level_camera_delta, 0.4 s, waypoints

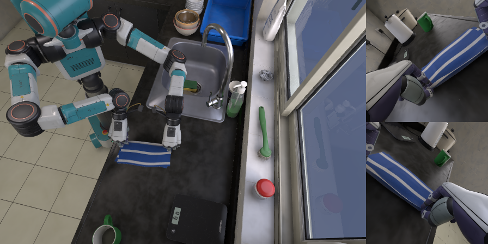R -234 900 407, 0 100 0, -10 0 -100, 0, tips 15 41 121, 24 54 121, 6 54 122, -8 29 68, -17 31 59. L -36 900 388, 0 100 0, 10 0 99, 0, tips 15 -39 122, 23 -53 121, 6 -52 123, -8 -29 68, -17 -31 60. Camera 1721, 3 87 50, 100 -3 0

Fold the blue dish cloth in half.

R500500500500500500529t500485501i500516502m500516501r500502509l499501511 L500500500499500501529t500514500i501483502m500482500r500498509l499499509
